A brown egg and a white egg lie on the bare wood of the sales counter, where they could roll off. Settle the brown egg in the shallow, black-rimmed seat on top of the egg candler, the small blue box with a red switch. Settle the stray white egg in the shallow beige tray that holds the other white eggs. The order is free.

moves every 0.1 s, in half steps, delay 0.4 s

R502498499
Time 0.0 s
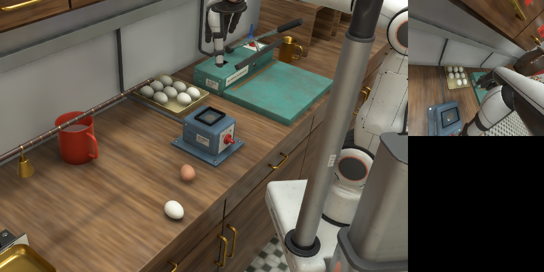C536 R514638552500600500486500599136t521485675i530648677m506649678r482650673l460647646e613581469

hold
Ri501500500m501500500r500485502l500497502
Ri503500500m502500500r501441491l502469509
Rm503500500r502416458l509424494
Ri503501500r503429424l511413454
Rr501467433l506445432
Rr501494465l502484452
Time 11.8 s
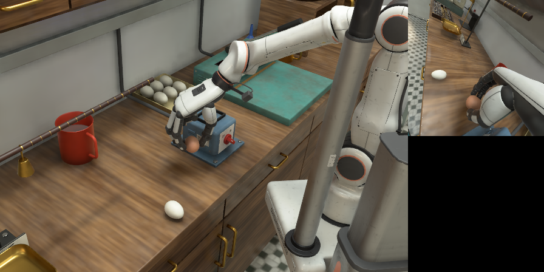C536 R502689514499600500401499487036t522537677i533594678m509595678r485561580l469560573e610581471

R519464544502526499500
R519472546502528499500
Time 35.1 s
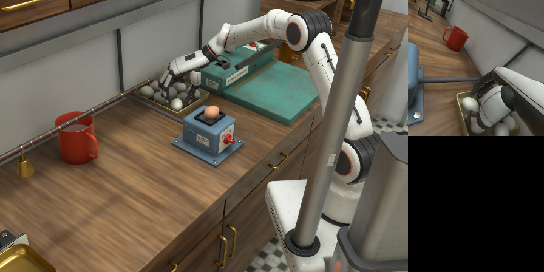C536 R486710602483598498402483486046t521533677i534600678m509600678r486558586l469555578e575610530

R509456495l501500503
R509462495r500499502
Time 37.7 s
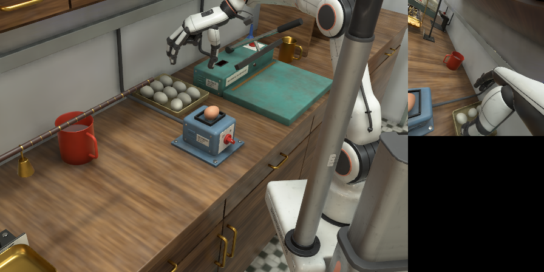C536 R499665589482598499403482486110t521501677i534632678m509632678r486557594l470555585e589591508

hold
hold
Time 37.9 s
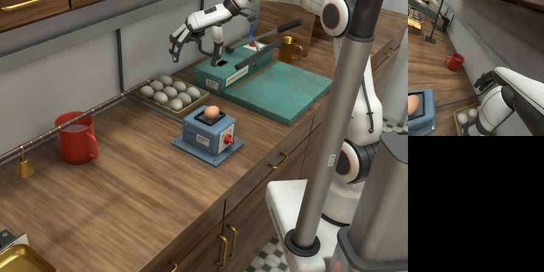C536 R501663587482598499403482486110t521501677i534632678m509632678r486557594l470555585e590589506

hold
hold
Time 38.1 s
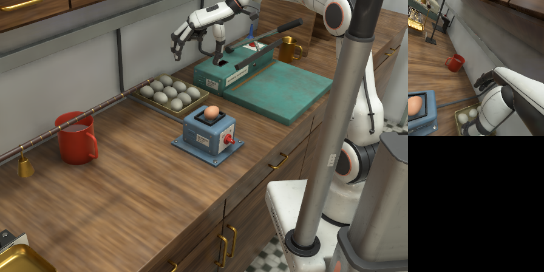C536 R502662587483598498403483486110t521501677i534632678m509632678r486557594l470555585e591589506

hold
hold
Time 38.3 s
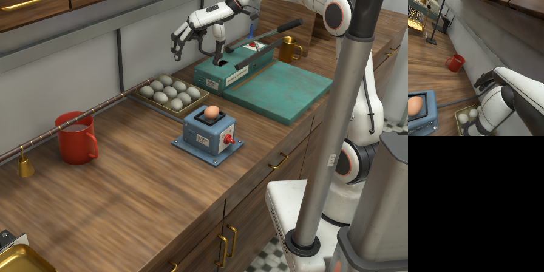C536 R502662587483598498402483486110t521501677i534632678m509632678r486557594l470555585e590589506

hold
hold
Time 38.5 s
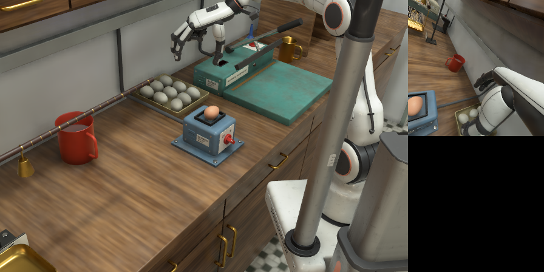C536 R502662587483598498402483486110t521501677i534632678m509632678r486557594l470555585e590589506

hold
hold
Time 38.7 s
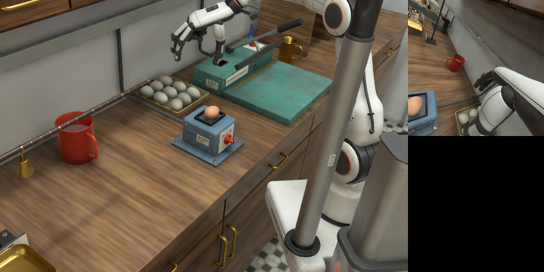C536 R502662587483598498402483486110t521501677i534632678m509632678r486557594l470555585e590589506

hold
hold
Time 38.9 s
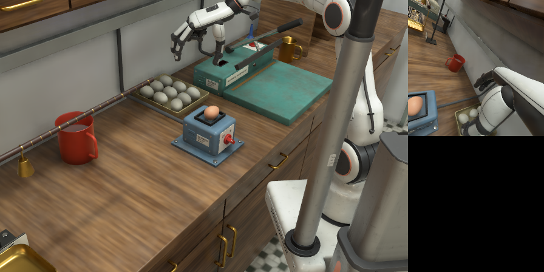C536 R502662587483598498402483486110t521501677i534632678m509632678r486557594l470555585e590589506

hold
hold
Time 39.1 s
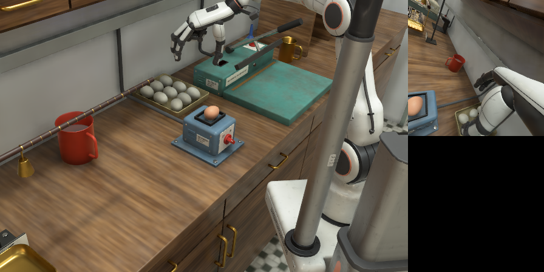C536 R502662587483598498402483486110t521501677i534632678m509632678r486557594l470555585e590589506

done
